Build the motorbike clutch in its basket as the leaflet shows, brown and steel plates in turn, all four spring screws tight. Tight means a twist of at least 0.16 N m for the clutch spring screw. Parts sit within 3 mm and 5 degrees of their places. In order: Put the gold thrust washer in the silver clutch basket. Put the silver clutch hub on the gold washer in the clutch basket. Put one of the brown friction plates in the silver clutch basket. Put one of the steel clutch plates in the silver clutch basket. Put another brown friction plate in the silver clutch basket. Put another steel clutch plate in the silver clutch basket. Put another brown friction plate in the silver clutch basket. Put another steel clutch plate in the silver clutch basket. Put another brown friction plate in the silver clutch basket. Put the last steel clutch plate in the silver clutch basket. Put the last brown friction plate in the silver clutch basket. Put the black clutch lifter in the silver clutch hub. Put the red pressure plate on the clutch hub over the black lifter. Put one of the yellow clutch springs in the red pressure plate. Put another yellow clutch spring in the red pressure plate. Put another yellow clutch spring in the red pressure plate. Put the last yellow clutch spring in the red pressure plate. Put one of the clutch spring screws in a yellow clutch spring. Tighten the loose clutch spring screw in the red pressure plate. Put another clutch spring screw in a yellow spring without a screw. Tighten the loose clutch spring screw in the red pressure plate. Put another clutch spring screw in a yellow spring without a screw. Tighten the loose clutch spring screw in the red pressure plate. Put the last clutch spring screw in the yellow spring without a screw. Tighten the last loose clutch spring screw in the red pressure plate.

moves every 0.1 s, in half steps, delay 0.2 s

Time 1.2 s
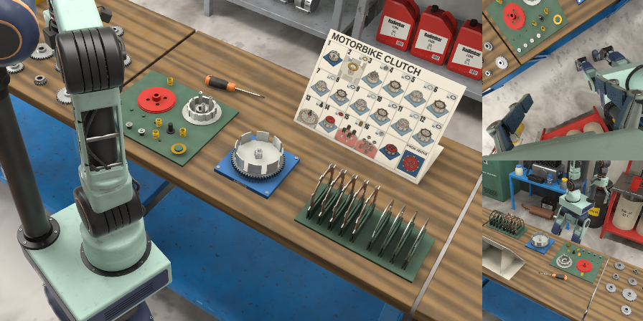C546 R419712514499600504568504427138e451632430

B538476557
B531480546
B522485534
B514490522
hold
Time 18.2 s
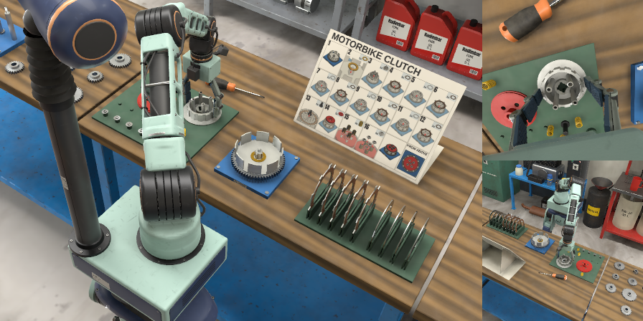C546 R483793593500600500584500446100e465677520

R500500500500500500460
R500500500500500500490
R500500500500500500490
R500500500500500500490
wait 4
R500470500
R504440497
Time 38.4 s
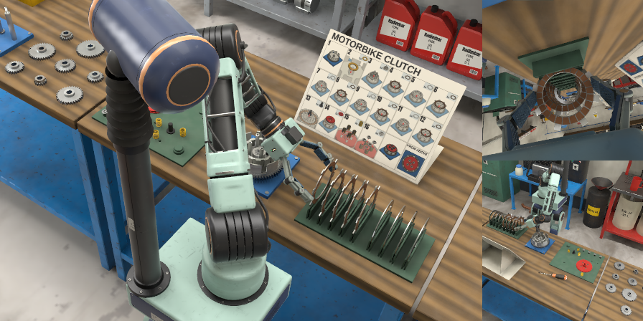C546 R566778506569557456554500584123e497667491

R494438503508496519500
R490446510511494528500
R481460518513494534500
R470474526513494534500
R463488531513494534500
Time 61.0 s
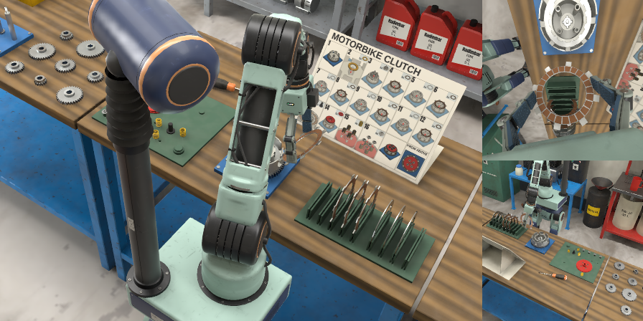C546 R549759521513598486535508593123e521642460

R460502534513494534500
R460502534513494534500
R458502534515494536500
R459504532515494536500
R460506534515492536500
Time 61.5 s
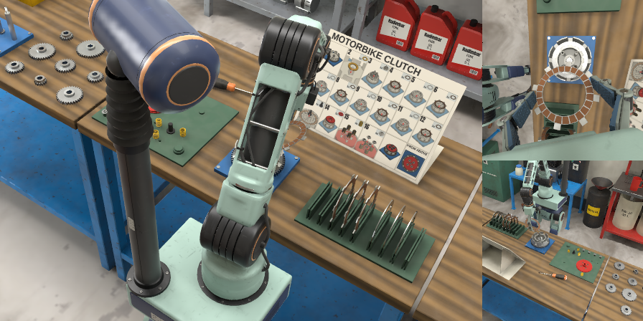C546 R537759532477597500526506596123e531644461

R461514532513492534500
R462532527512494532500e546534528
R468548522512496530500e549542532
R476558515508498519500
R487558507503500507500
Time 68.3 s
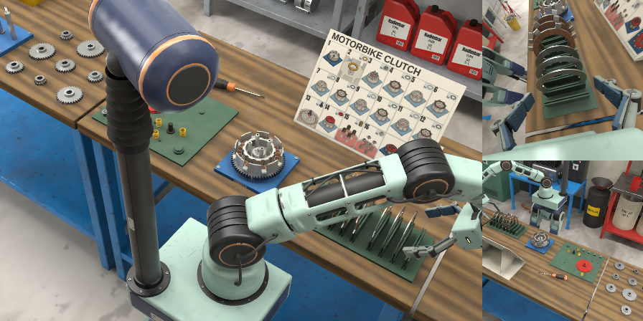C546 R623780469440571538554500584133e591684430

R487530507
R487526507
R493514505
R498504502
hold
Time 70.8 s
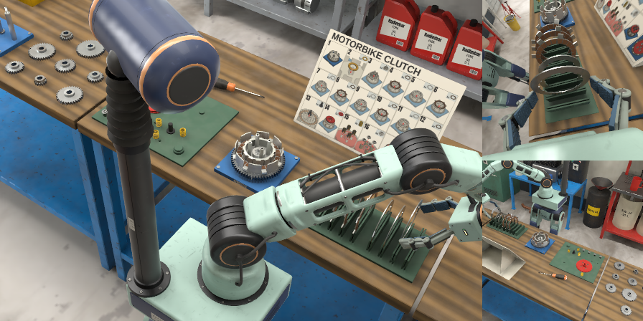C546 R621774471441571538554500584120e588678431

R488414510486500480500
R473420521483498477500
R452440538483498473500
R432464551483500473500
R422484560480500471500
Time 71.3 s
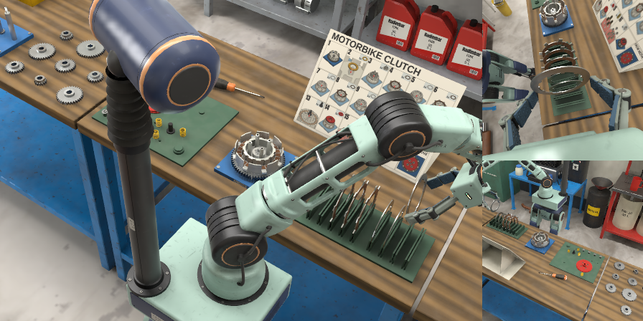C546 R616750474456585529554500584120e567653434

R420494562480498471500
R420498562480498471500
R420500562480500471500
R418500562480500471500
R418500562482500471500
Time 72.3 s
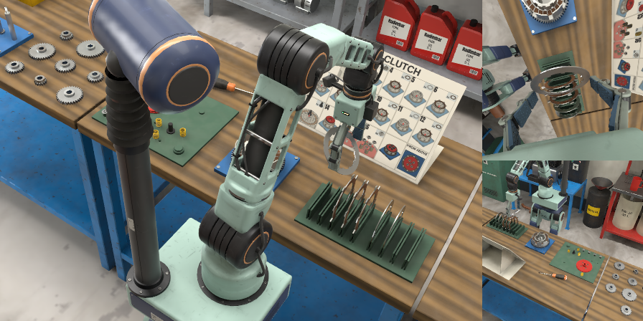C546 R572747508510599493554500584120e526637447

R420506560480500471500
R420514560480500471500
R418524560482500471500
R419534556482500471500
R422540551482500471500
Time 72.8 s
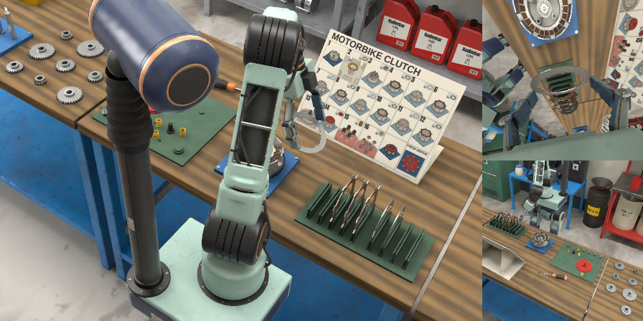C546 R552749523534591477555501584120e520643463

R426548549483498473500
R433554545485498476500
R453556531491500485500
R473556517497500493500
R489552506
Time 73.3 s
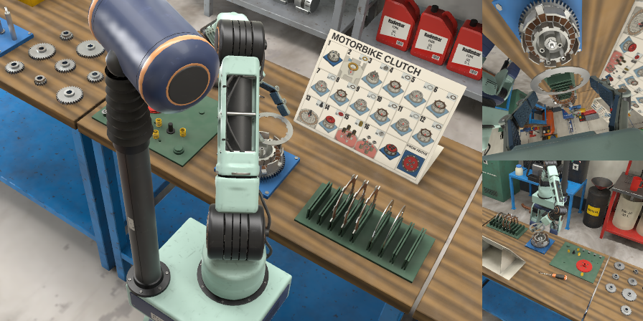C546 R531760538556574463555500584120e506664489

R496546501500498500500
R500540500
R500534500
R500524500
R500512500
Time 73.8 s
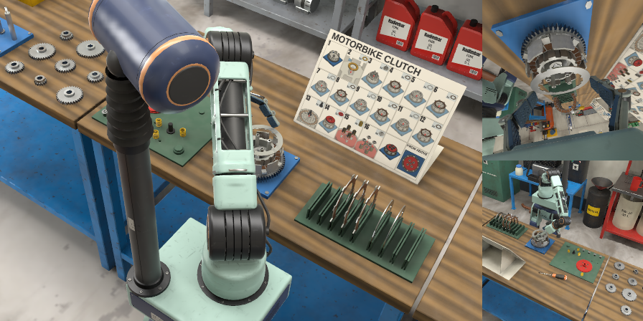C546 R527774540559571462554500584120e502675497

hold
hold
hold
R500502500
R498504498
R498508498
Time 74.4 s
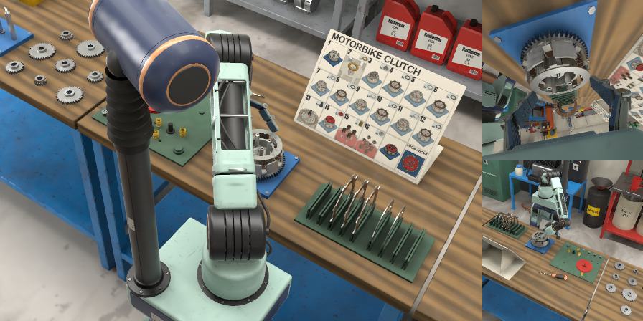C546 R527778540559571462554500584120e502676498

R498508498
R500508500
R500508500
R500510500
R500510500
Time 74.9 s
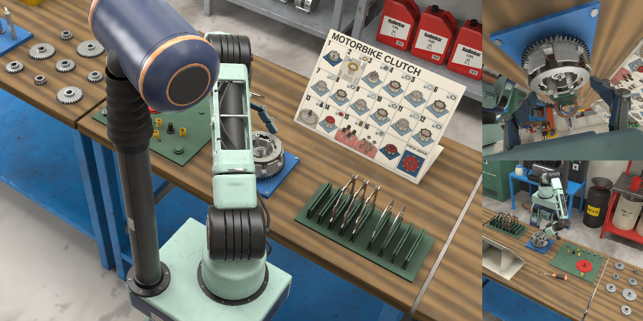C546 R527779540559571462554500584120e502677498

R500506500
hold
hold
R500500500500502500514
R500500500500502500513
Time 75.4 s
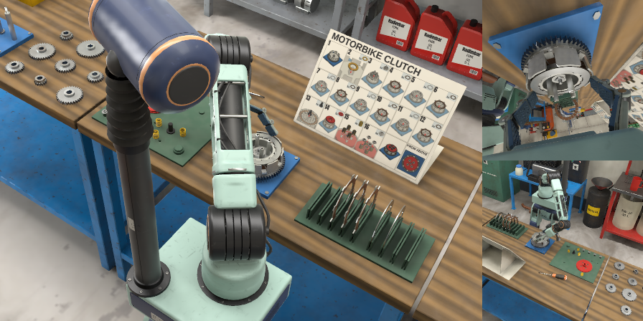C546 R527781540559571462554500584120e502678499

hold
hold
hold
hold
hold
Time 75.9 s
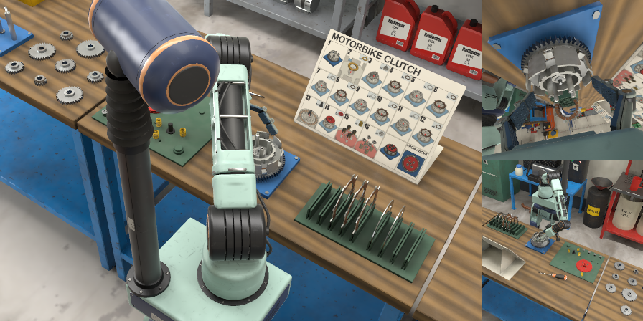C546 R527781540559571461555500583133e502679499

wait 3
R500468500
R502436498
R508416490498500500500
R523418481497500496500
R546442465497500493500
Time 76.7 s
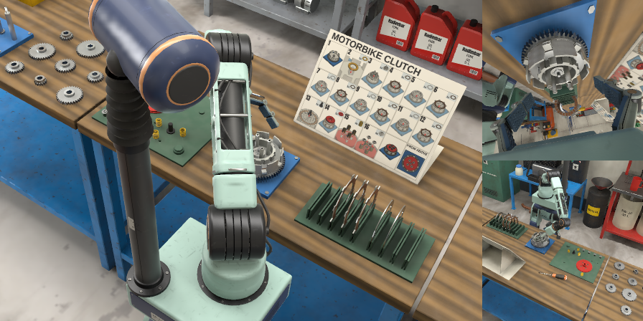C546 R527775540559571462555500584133e502675496

R567470445495500493500
R578490437493500493500
R579500434494500491500
R581504434494500491500
R579502432494500491500
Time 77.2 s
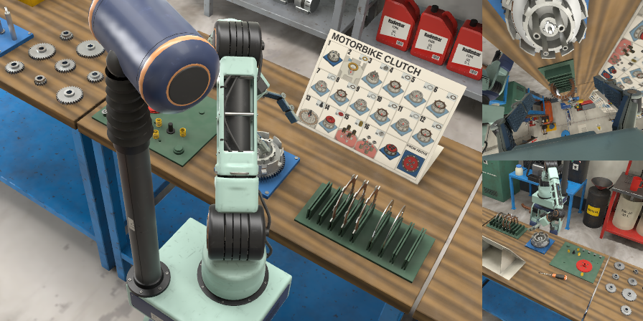C546 R541762528562567459554500584133e507662487

R581502432494500491500
R577504435495500493500
R576512439495500493500
R569524444497500493500
R551542458497500494500
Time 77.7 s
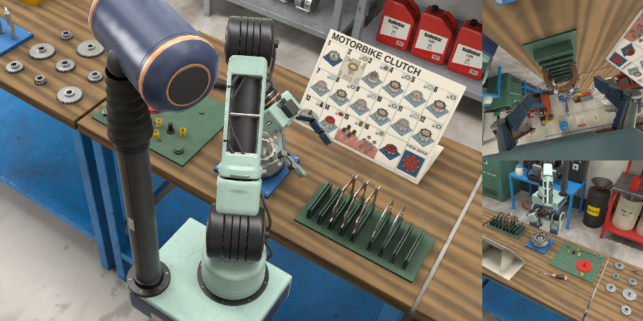C546 R563763510568559456554500584133e513656482

R533556471
R519556484
R509546492
R504528497
R502514500
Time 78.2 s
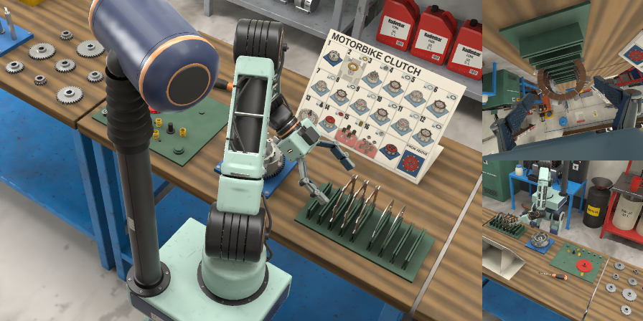C546 R576774499570556455554500584133e517661486

hold
R500502500
hold
hold
R504512499
R508524499
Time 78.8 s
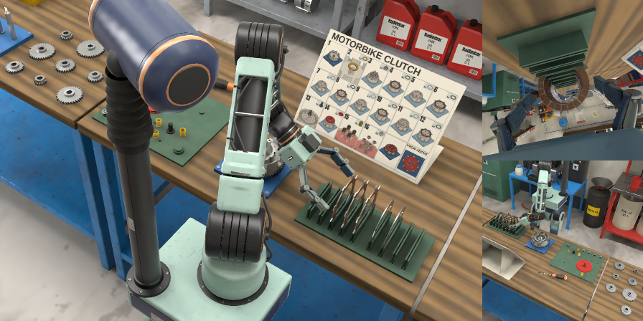C546 R577779499570556455554500584133e518663488

R513528495
R515522491
R509514492
hold
hold
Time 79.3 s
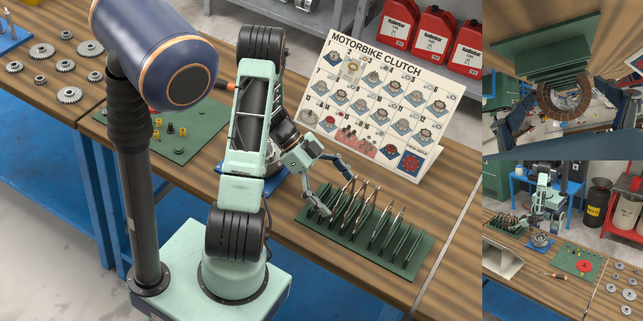C546 R579784498570556455554500584133e519667491

hold
R500500500500500500460
R500500500500500500460
R500500500500500500460
R500500500500500500460
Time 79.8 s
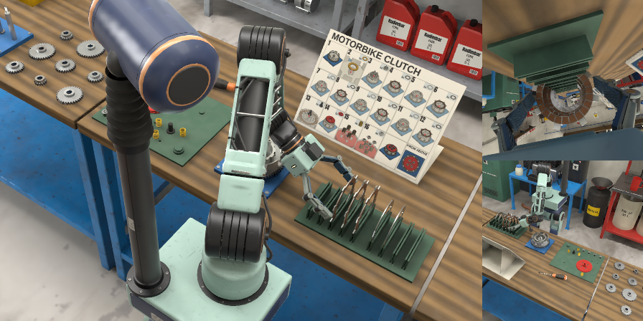C546 R579785498570556455554500584124e519667491

R500500500500500500490
R500500500500500500490
R500500500500500500490
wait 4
R500482500
R500462500
R500454500
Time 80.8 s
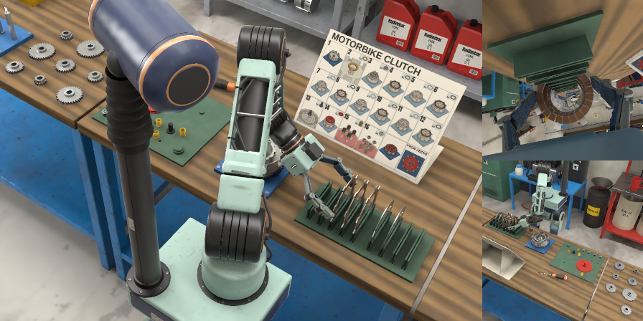C546 R579784498570556455554500584123e519666490

R500452500
R500442500501500504500
R498432500504500509500
R491432506508498519500
R481438516511494528500
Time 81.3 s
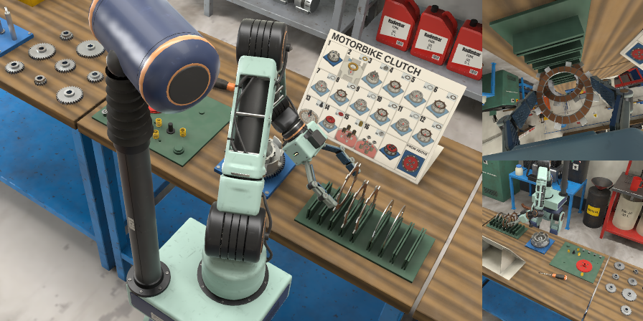C546 R579772498569557456554500584123e519658483

R468460526512494532500
R458482534513494534500
R452496539513494534500
R452500539513494534500
R452500538515494534500
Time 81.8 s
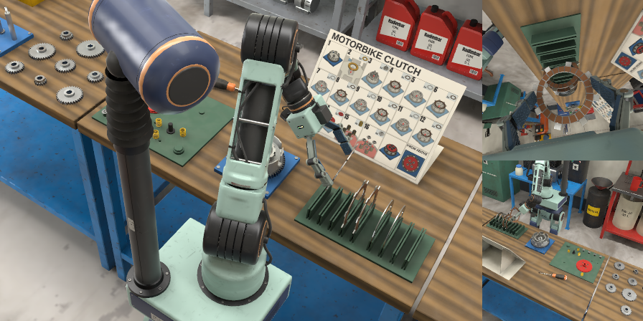C546 R572759503554577466549505587123e521644465

R452500539515492536500
R452502538515492534500
R452502539515494534500
R452500539513494534500
R454502539513494536500
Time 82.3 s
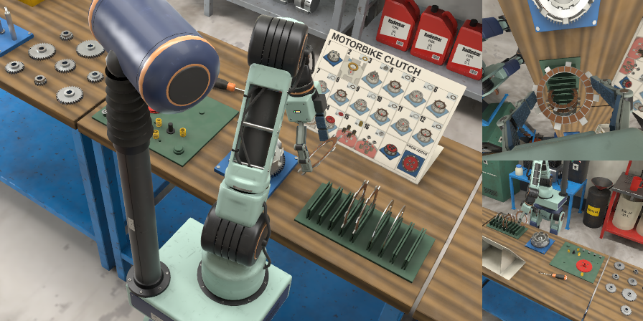C546 R559759514528594480540508591123e524641458

R454502539515494536500
R454502537515494536500
R452502538515494536500
R452502538515492536500
R454502537515492534500
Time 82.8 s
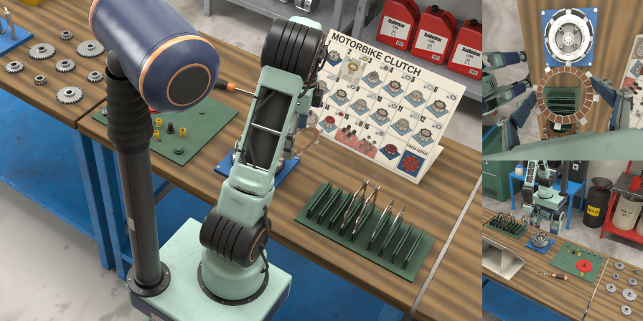C546 R545759525493600495531507595123e532643457

R454504537513494534500
R454506537513494536500
R456512535513494536500e542528519
R459530530512494532500
R462550525512494530500
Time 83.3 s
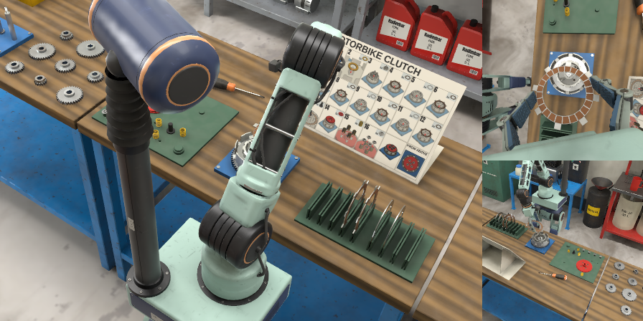C546 R532760536461592505522504598123e543648461

R475558517508498519500
R485560509503500507500
R492550501
R498538498
R502524498
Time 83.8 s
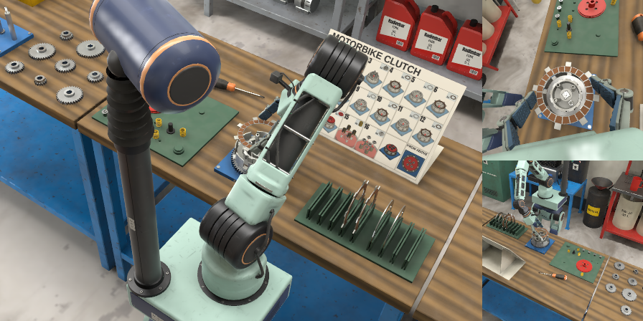C546 R525772541445583510518500598123e552658468

R502512498
hold
hold
hold
R500502500
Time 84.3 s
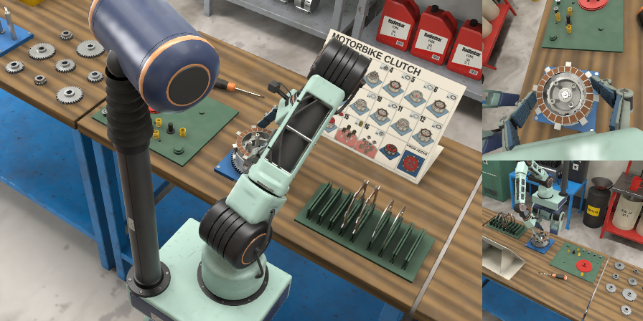C546 R525778541445583510518500598123e554661470

R502506502
R502508502500498502500
R502508500
R500508500
R500508498
R500506500
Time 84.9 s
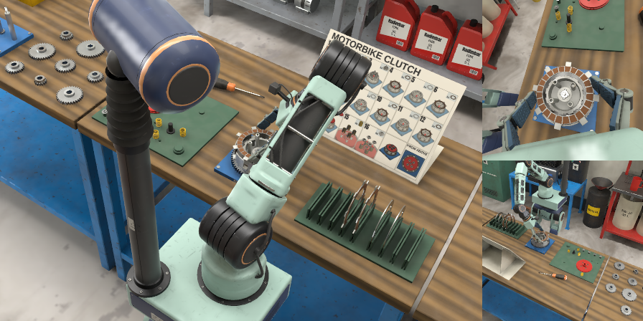C546 R525779541445583510517500598123e555662470

hold
R500500500
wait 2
R500500500500500500515
R500500500500500500510
hold
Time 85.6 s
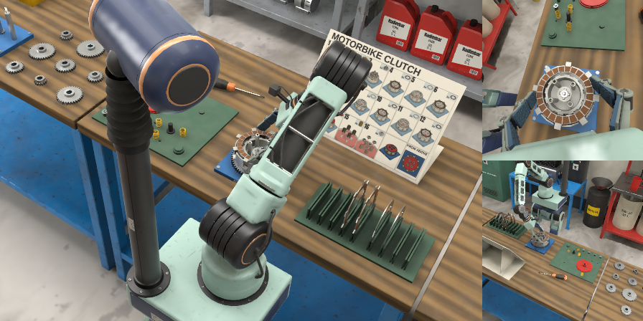C546 R525780541445583510518500598123e555663471

hold
hold
hold
R500468500
R500436500
R504414497500502500500
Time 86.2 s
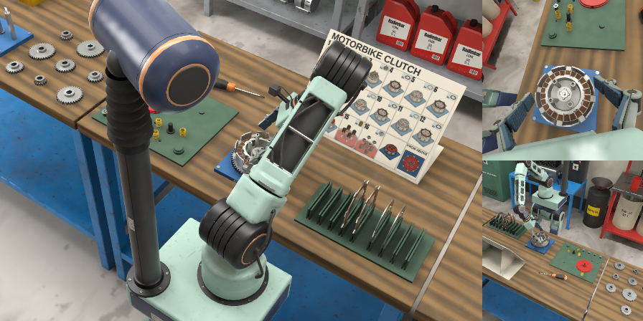C546 R525780541445583510518500598133e555661470

R509412492500504502500
R532424478501506504500
R557446459501508504500
R573474446501508506500
R581492442501508506500
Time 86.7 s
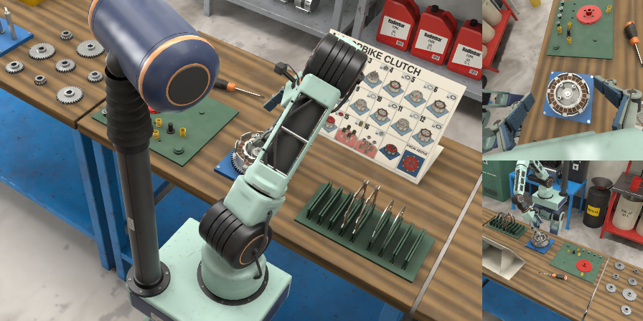C546 R528760539445582512521500598133e550652460

R584500439501508506500
R584502439501508506500e520498468
R582502440501510504500e521500470
R580500440501510504500e525504469
R584500437501508504500
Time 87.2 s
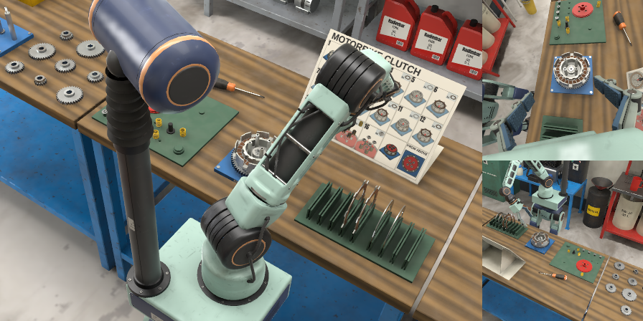C546 R553756521442579519530499595133e556649446

R584502439501508504500
R584502439501510504500
R582500440501510504500
R582500440501508504500
R584502439501508504500
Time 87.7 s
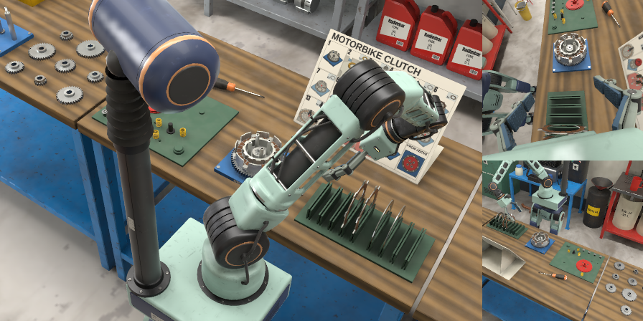C546 R576756504441577526539499592133e564652438

R584502439501510506500
R584500439501510506500
R584500439501510504500
R582504440501510504500
R579510442501510504500
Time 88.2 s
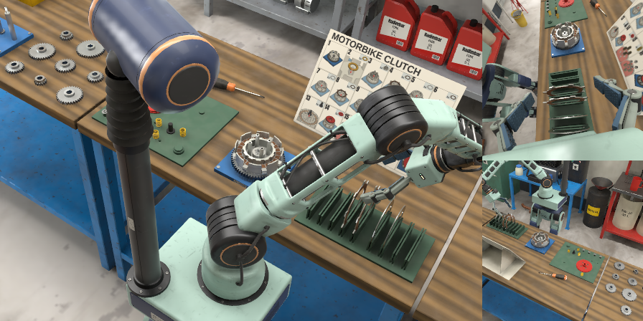C546 R596756489440574532546499589133e573658431

R572522448503508504500
R550542464502506502500
R527562481500506502500
R507570495
R498564500
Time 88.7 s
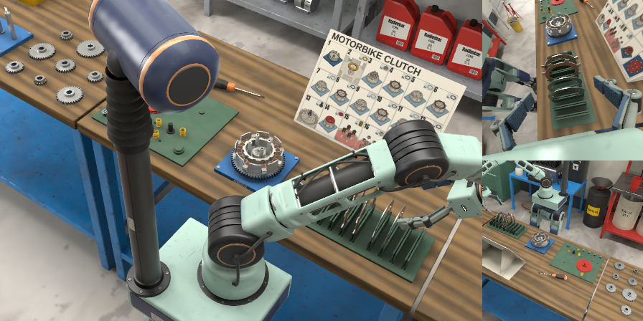C546 R616761474440571538553500585133e584670425

R494556503
R494548503
R496532503
R498516500
hold
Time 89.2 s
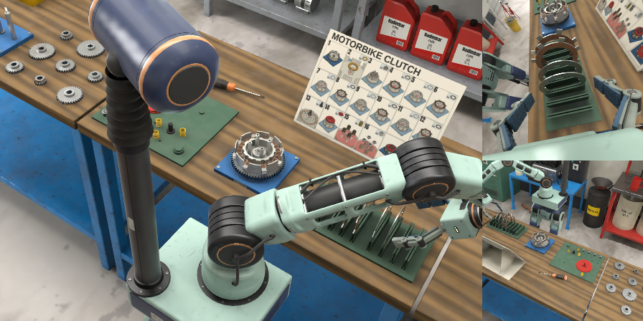C546 R616778474440570539554500584133e589679425

R500500500
hold
hold
R496514503
R491528504e504508509
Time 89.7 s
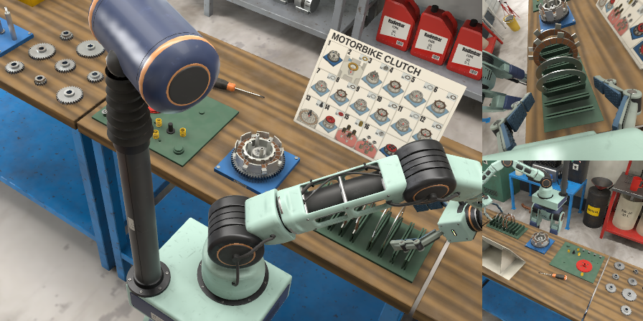C546 R616780474441571538554500584133e590680425

R487532507
R489524508
R493514505
hold
hold
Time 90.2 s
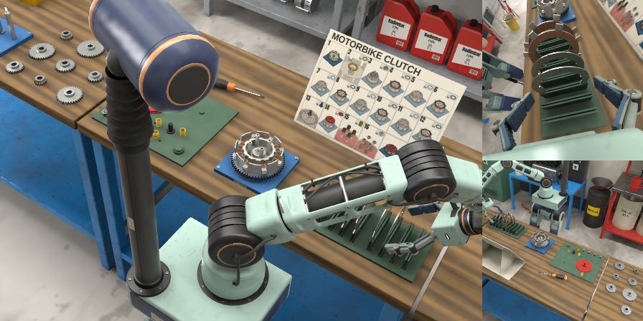C546 R614786475441571538554500584133e591682426

R500500500
R500500500500500500460
R500500500500500500460
R500500500500500500460
R500500500500500500460
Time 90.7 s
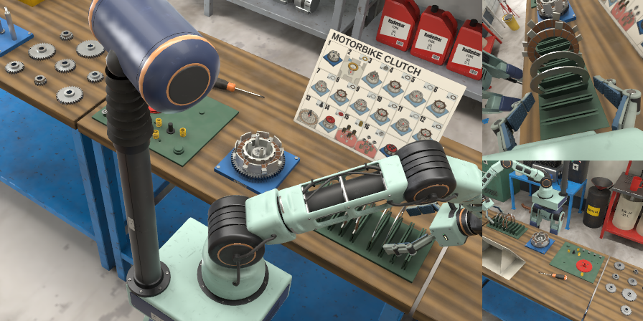C546 R614786475441571538554500584129e591682426

R500500500500500500490
R500500500500500500490
R500500500500500500490
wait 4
R500482500
R500462500
R500454500
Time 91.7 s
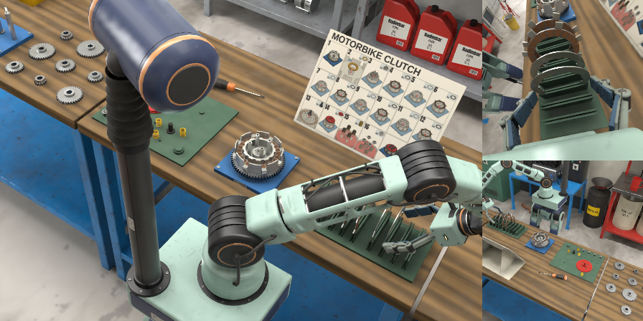C546 R614786475441571538554500584120e591682426

R500450500
R500440500500500498500
R500426500497500496500
R500416500492500489500
R496414503488500482500
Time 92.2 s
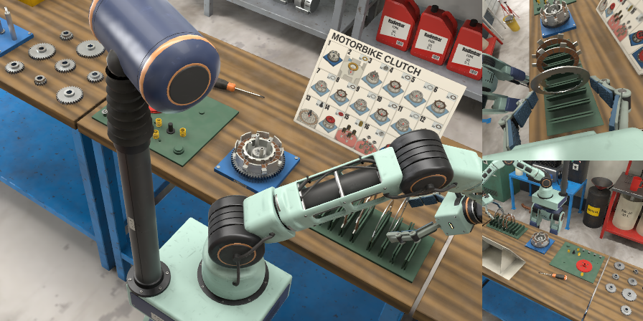C546 R614774475441571538555500584120e586674426

R484414513485498476500
R468422524483498475500
R447444543480500471500
R431468554478500470500
R422486561478500470500
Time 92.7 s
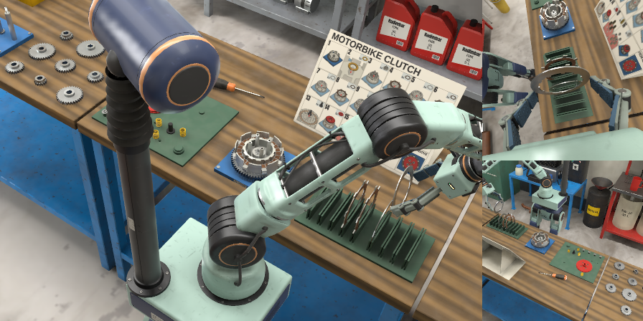C546 R610751478456585529554499584120e568653429

R422496561480500469500
R420500562480498469500
R418500564480498469500
R418500564480500469500
R418500564480500469500
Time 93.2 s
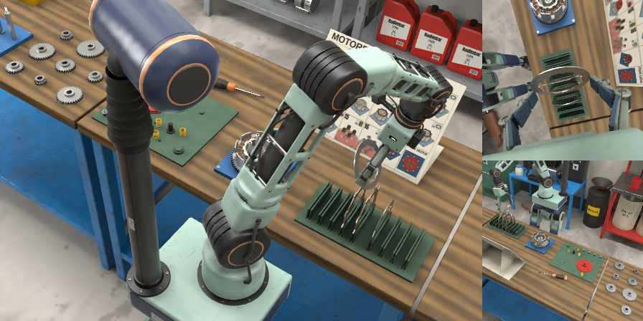C546 R589747494484598511555500584120e541639436

R420500562480500469500
R418500564480500469500
R416502565480500469500
R418506564480500469500
R420514562482500469500
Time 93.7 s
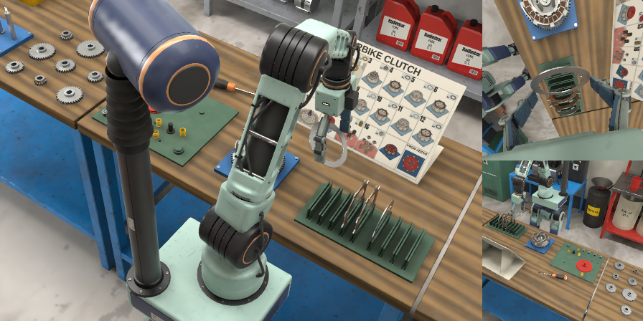C546 R567747512514599491554500584120e529637446

R418522560482500469500
R419530556480500469500
R423538553480500469500
R426548551482500471500
R429554546483498473500
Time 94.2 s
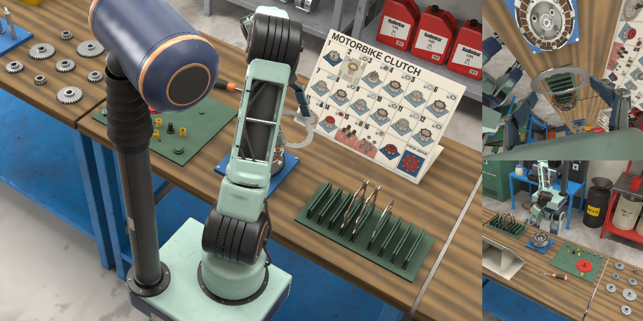C546 R544752529542586472555500584120e521649472

R447556532488498480500
R469558520494498489500
R487554508
R496548503
R500540500
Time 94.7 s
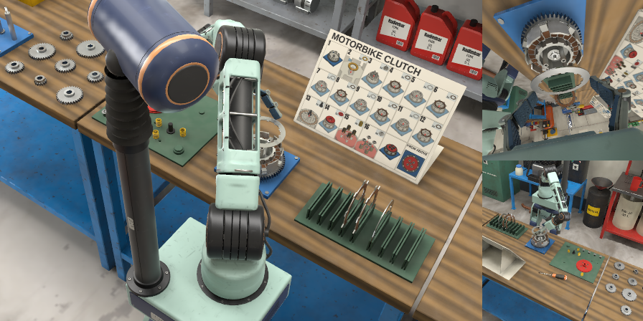C546 R528766540559571461555500584120e508671495

R500536498
R500524500
R500510500
R500504500
hold
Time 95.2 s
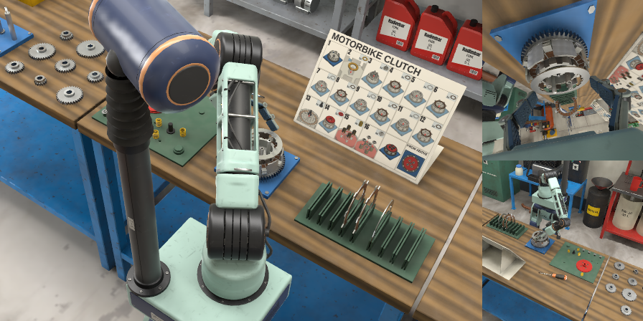C546 R527777540559571462554500584120e507677498

hold
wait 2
R498504498
R498508498
R498510498
R498508500
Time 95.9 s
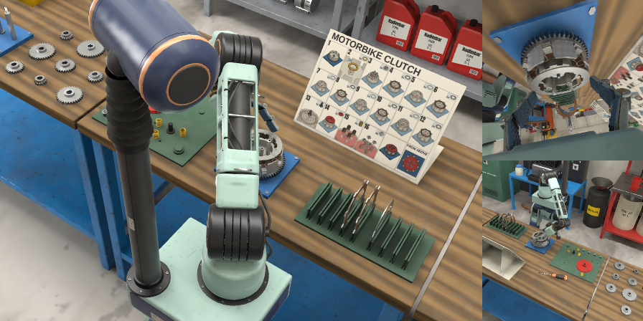C546 R527778540559571462554500584120e507677499

R498508500
R500508500
R500510500
hold
R500502500
